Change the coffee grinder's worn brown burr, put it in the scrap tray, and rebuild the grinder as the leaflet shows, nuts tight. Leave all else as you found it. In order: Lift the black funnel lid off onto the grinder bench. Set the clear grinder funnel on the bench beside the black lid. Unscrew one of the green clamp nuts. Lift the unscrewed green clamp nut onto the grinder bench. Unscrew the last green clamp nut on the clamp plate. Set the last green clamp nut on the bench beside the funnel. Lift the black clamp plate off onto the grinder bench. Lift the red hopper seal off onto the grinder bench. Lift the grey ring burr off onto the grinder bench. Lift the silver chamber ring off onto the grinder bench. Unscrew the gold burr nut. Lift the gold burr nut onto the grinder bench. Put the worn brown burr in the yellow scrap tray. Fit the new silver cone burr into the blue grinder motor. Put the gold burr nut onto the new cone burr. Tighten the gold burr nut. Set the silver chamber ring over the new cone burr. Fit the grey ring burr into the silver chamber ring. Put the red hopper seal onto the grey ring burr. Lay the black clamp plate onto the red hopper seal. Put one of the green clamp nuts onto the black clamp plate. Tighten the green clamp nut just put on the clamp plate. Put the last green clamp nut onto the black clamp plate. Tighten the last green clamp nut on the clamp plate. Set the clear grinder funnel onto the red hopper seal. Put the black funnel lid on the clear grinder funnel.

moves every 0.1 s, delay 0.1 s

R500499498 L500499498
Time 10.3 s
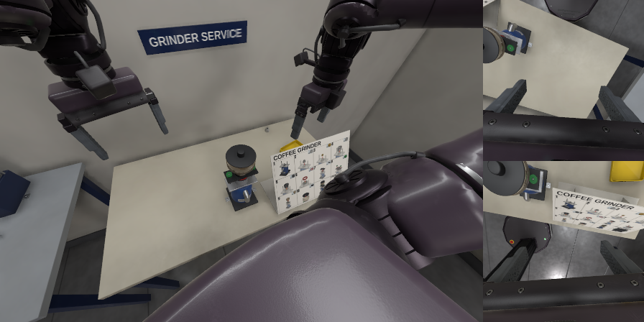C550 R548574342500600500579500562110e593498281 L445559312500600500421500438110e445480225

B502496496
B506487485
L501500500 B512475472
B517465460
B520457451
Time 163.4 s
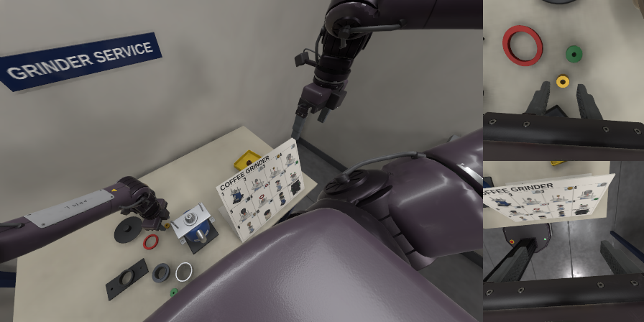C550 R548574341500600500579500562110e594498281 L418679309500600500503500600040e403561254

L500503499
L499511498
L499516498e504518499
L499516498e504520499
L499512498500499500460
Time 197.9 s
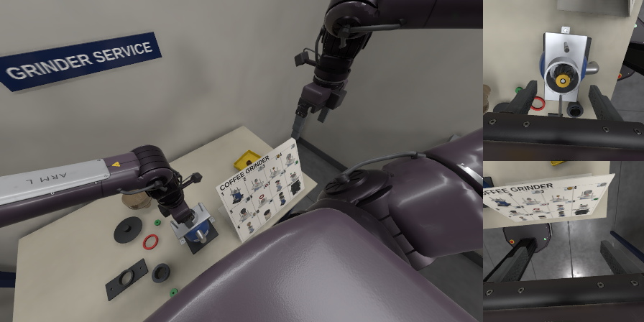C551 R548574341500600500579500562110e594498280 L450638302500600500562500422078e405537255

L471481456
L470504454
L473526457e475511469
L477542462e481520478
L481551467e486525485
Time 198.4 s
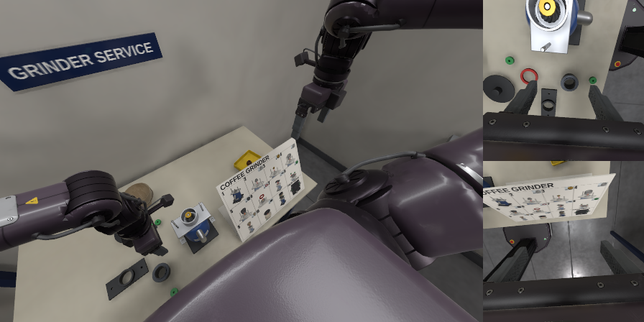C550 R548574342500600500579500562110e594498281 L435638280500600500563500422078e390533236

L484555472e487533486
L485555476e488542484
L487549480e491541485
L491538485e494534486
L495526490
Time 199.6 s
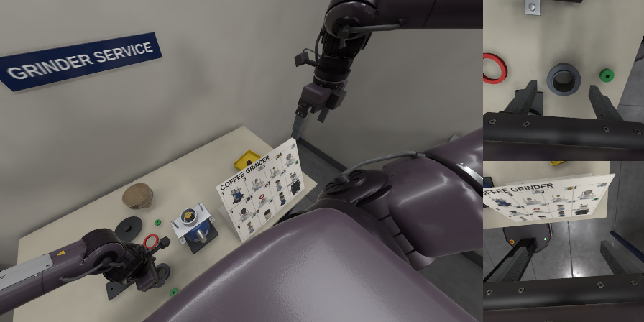C550 R548574342500600500579500562110e594498281 L426673265500600499563500422078e383558225

L500516500e502515500
L500519499e500520494
L499516498500500500460
L500509498501500500460
L500503499501500500460
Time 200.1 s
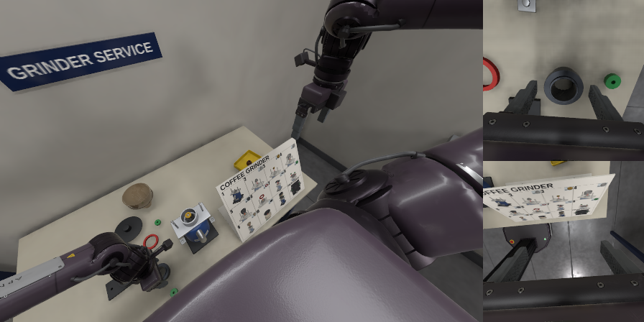C550 R548574342500600500579500562110e594498281 L426680265500600499563499422078e384565224

hold
L500499499500500500460
L500499499500500500490
L500498499500500500490
L501491499500500500490
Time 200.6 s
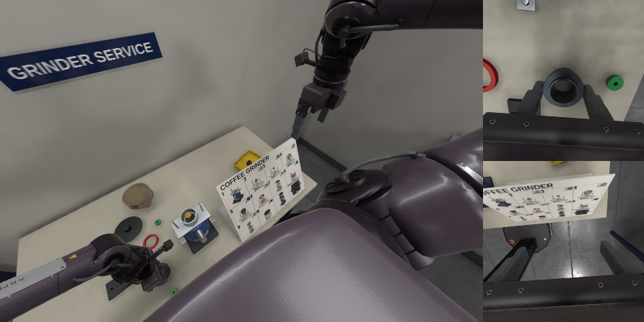C550 R548574342500600500579500562110e594498281 L426681265500600500563500422059e384565224

L502483500
L501480500
L499482499
L499489498
L500495499
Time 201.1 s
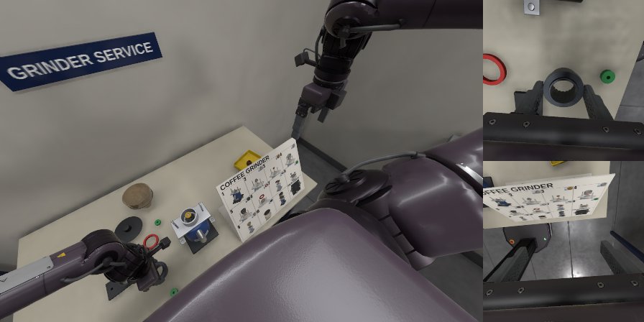C550 R548574342500600500579500562110e594498281 L426674265500600500563500422059e383562223

hold
hold
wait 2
L503485503
L506468507
L509454513
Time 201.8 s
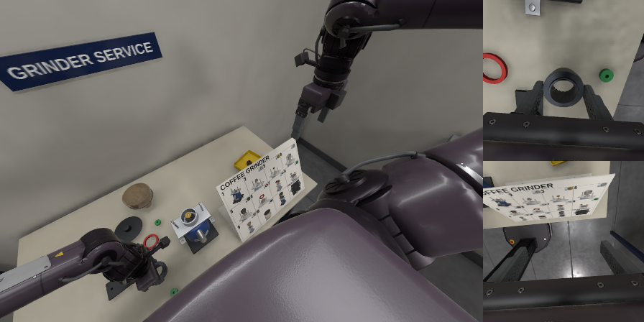C550 R548574342500600500579500562110e595498281 L426671266500600499563500422059e383560223

L512446517
L513443520
L514443521e508467517
L517444525e515452523
L519447529e522448526
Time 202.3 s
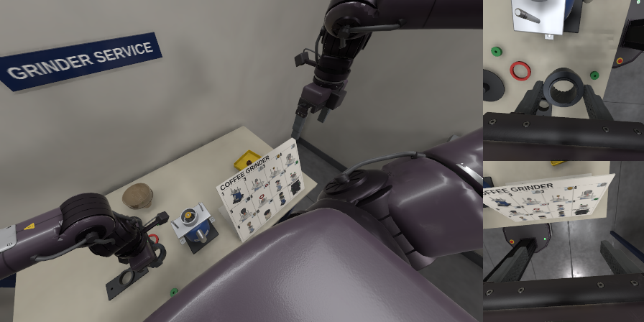C550 R548574342500600500579500562110e594498281 L432643276500600500563500422059e385546229

L523453534e527453527
L526461538e530465529
L527479540e532484534
L527499539e530500535
L522519530
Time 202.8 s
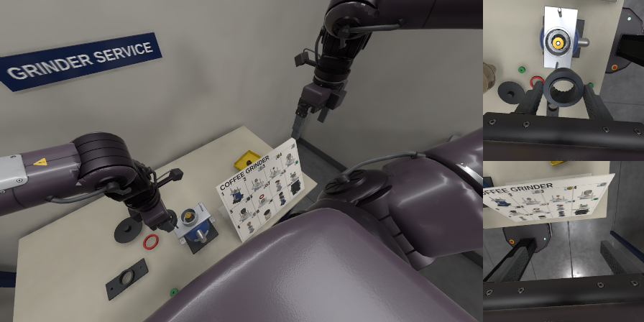C550 R548574342500600500579500562110e594498281 L445621295499600499563500422059e399525245

L514531519
L506529508
L500520500
L498513497
L498509497
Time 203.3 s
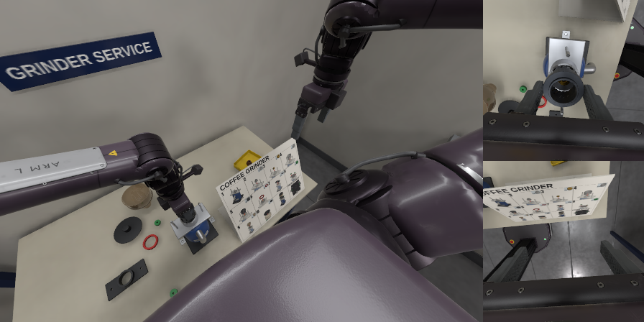C551 R548574341500600500579500562110e594498280 L452634305500600499563500422059e407532255

L499504498
hold
hold
L500499498
hold
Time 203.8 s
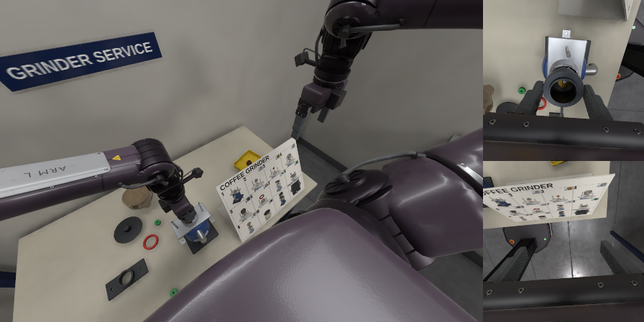C550 R548574341500600500579500562110e594498281 L452637305500600499563500422059e407534256

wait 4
L500501497
L500503497
L500504498
L500506499
L500508498
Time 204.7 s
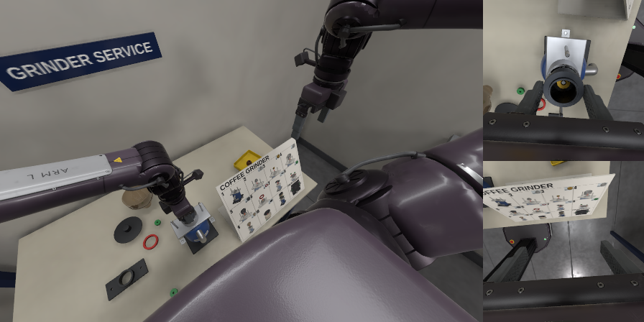C550 R548574341500600500579500562110e594498281 L452638304500600499563500422059e407535256

L499510498
L499511498
L500509498
L500505499
hold
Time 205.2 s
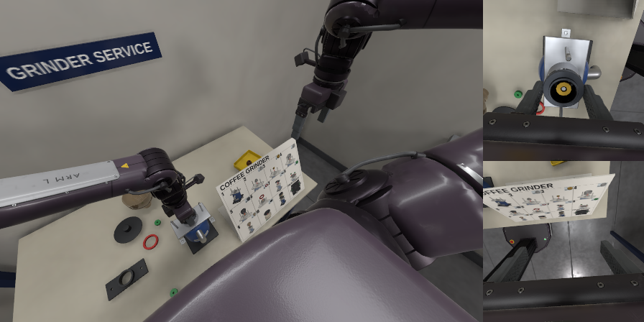C550 R548574341500600500579500562110e594498281 L452644304500600499563500422060e408538257

hold
hold
L500503499500500500518
hold
hold
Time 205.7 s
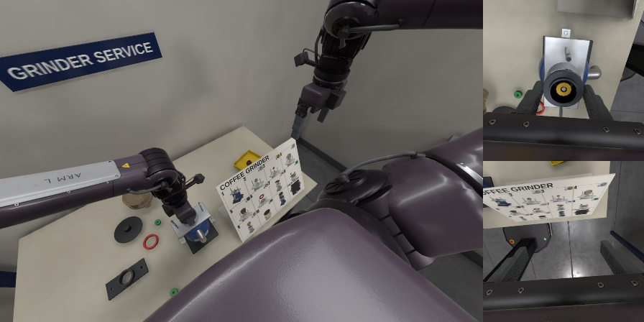C550 R548574342500600500579500562110e594498281 L452644305500600499562500422059e408539258

hold
hold
hold
L499496497
L498485497
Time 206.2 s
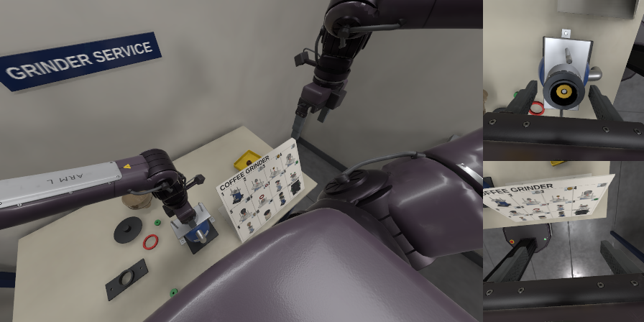C551 R548574341500600500579500562110e594498281 L452645304500600499562500422077e408539257

L494473497
L480465494
L464465490
L453476487
L448493486
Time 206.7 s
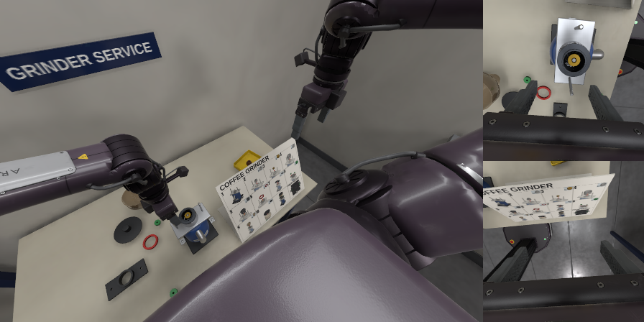C550 R548574341500600500579500562110e594498281 L440630302500600500562500422077e401530249

L449513486
L454529487500500500500
L462541488e488517490
L468548491
L474552492
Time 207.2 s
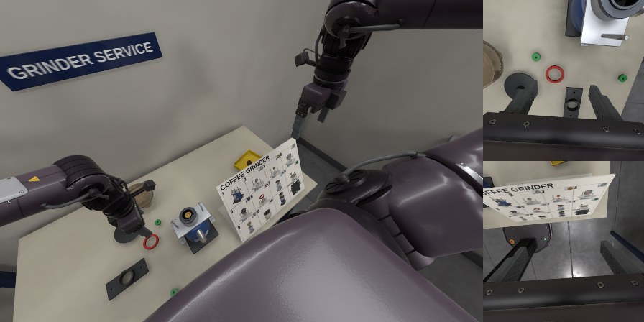C550 R548574342500600500579500562110e595498281 L416643295500600499562499422077e391534238

L479554493
L483554496e498540504
L487551497e501541504
L491542497
L495530497e503523501
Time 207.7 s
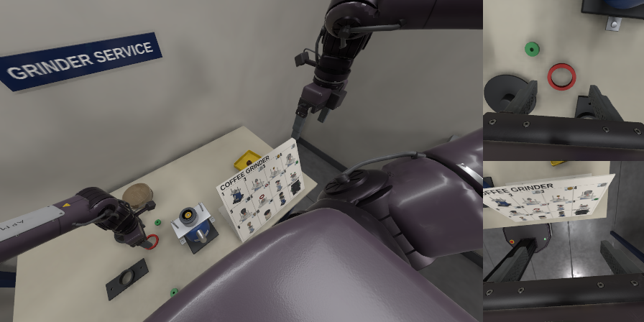C550 R548574342500600500579500562110e595498281 L406672293500600499562499422077e390552239

L497519497e501519498
L498511497e500514497
L499505498
hold
hold
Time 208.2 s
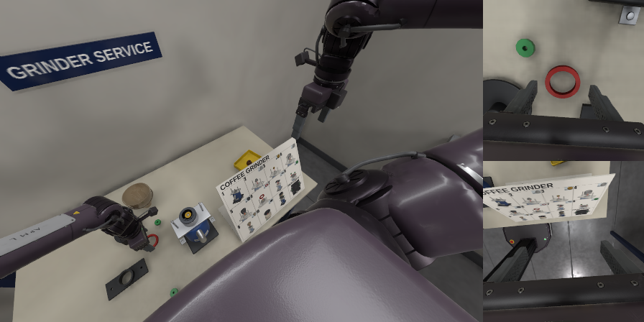C550 R548574341500600500579500562110e594498281 L405680293500600499563500422077e391561239

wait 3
L501499500
hold
L500499499
hold
hold
L498506498
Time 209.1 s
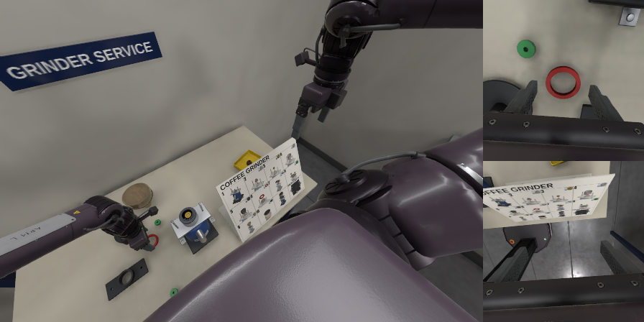C550 R548574342500600500579500562110e594498281 L405680293500600499563500422077e391561239

L497513497
L498516497
L499514499500500500460
L500508500500500500460
L501502499501500500460
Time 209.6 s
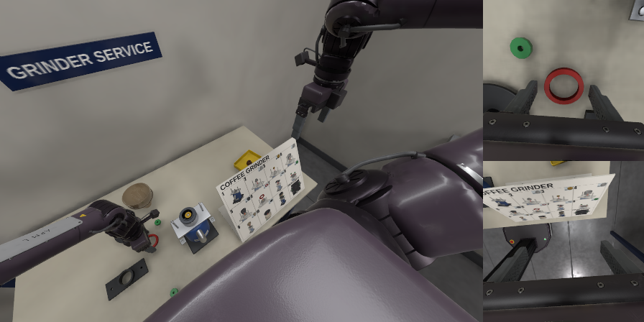C550 R548574342500600500579500562110e594498281 L404686293500600499563499422077e392565240

L500499499501500500500
hold
hold
L500500499500500500460
L500500499500500500460
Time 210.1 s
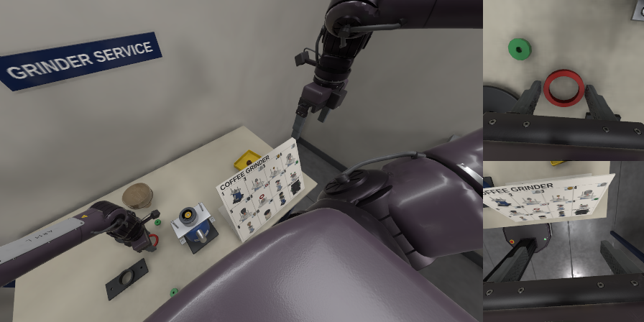C550 R548574342500600500579500562110e594498281 L404687293500600500562500422059e392565240

L500498498500500500490
L500491498500500500490
L499483499500500500490
L499481499
L500483499
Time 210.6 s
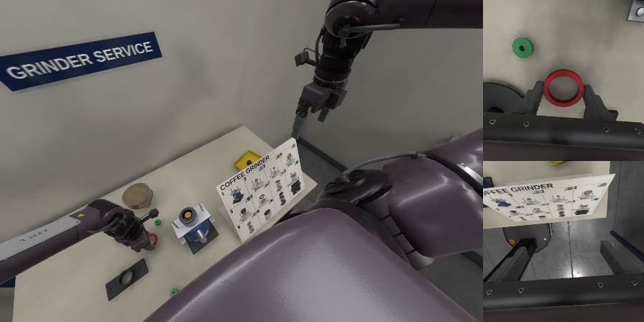C550 R548574342500600500579500562110e594498281 L404683292500600499562500422059e391563239

L500489498
hold
hold
hold
hold
hold
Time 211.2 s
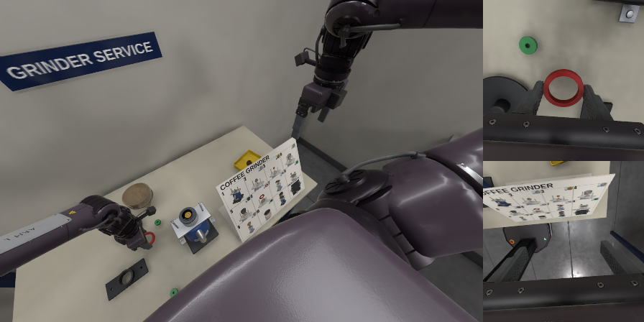C550 R548574342500600500579500562110e594498281 L404678292500600499562499422059e390560238

L505486500
L510470502
L514456503
L518448504
L522445505
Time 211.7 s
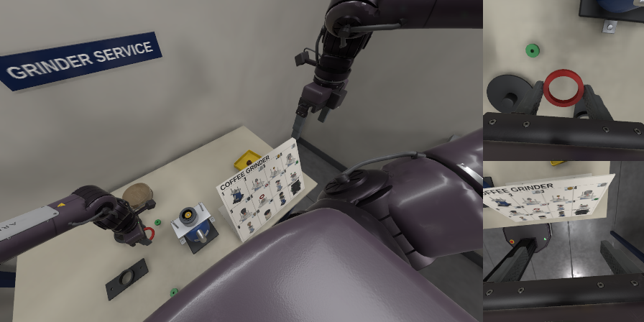C550 R549574341500600500579500562110e595498281 L409664294500600500562500422059e389554237

L526446505
L530448505
L533450506
L538455509e516472517
L544462512e523469523
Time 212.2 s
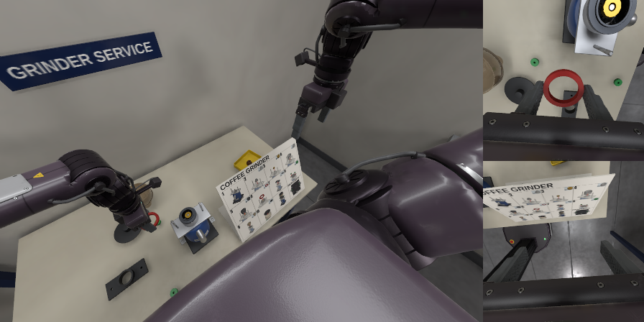C550 R548574342500600500579500562110e594498281 L425635298500600500563500422059e390540238

L550474514e527480528
L552489513e528495530
L544508509
L532523505
L516524501
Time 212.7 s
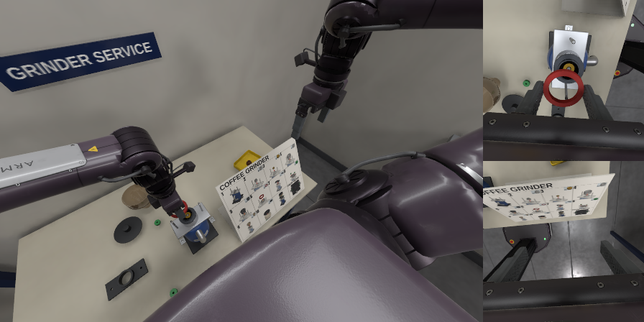C550 R548574341500600500579500562110e594498281 L449630305500600499562499422059e403532252

L504518499
L500512498
L500509498
hold
L500501499
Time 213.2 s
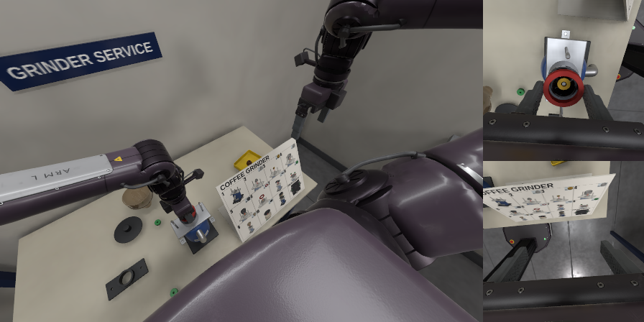C550 R548574341500600500579500562110e594498281 L452638305500600499562499422059e406538256

hold
hold
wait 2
L499501496
L498503495
L498505496
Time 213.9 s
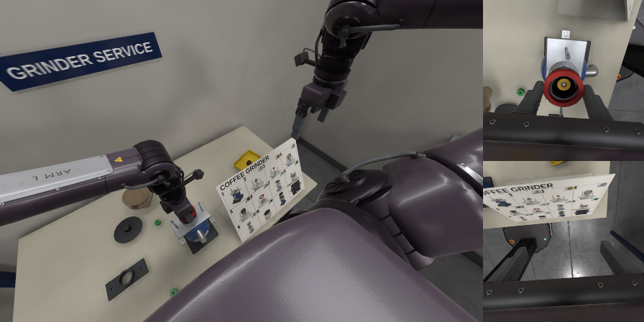C550 R548574341500600500579500562110e594498281 L452639305500600499562499422059e406538256

L499506498
L500506500
L501507500
hold
L501507500
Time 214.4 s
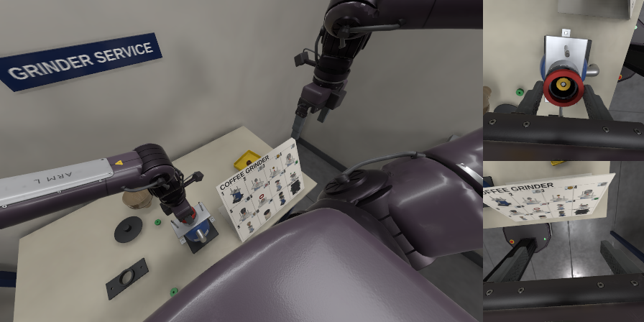C550 R548574342500600500579500562110e594498282 L451641305500600500563501422059e406540257

hold
hold
hold
hold
hold
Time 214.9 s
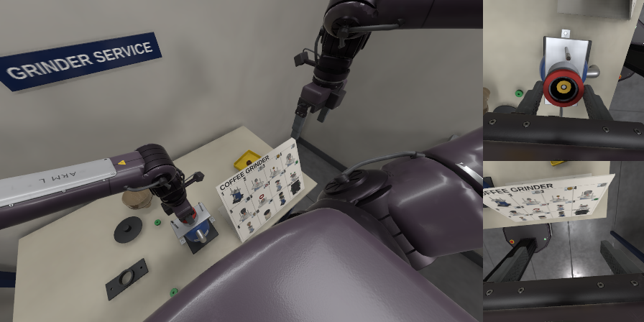C550 R548574342500600500579500562110e594498281 L452642305500600499562499422059e406540257

L500497498
L500493498
L499490498
L500492498
L500495498
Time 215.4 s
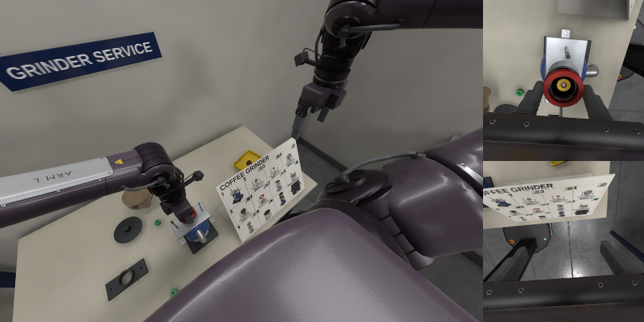C550 R548574341500600500579500562110e594498281 L452639304500600499562499422059e406539256

hold
hold
hold
L500502500
L500505500
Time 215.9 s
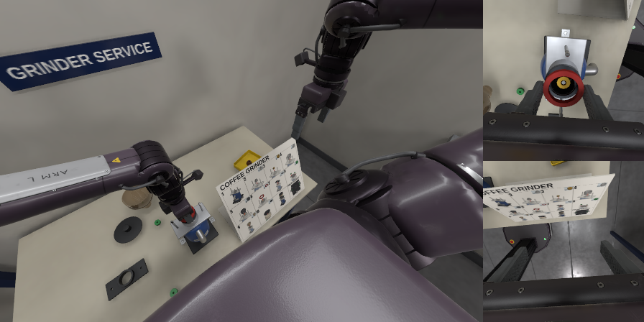C550 R548574341500600500579500562110e594498281 L452638304500600499562499422059e406538256

L500505500
L500505499
L500505499
L500505499
hold
